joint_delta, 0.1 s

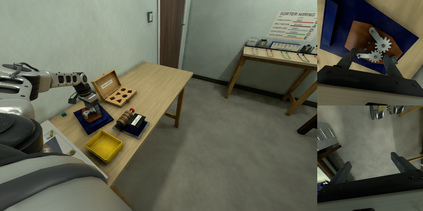R joints 153 64 -111 110 -51 115 -130, 302 -295 466, 0 0 -100, 0 100 0, 110. L joints 64 77 -99 47 111 -62 -31, 327 670 34, 0 0 -100, -7 100 0, 76. Torso joints 460. Base. Head 34 42. Camera 109 47 541, 62 42 -66, 57 -82 0

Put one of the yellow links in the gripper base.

R501501500501500500500500 L522517506522478482513500 B500500500 E500499
